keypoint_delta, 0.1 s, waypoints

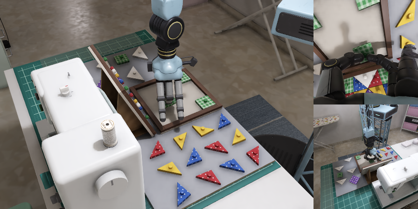R 25 784 856, 1 100 -7, 12 -8 -99, 6, tips 0 -17 158, 30 111 168, 0 12 160, -30 111 168. Camera 863, -1 69 72, 100 2 0

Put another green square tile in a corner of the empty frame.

R497501459502499494502500505t500503499i500505496m500496498r500505496
